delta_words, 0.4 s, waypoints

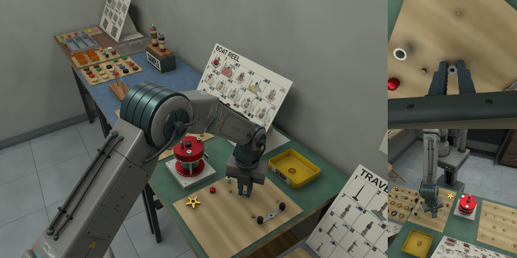R 119 719 609, 0 100 -1, 93 0 -37, 14. Camera 731, -3 61 79, 100 5 0

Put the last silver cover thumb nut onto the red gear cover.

R up 31 tipaway 0 close 14
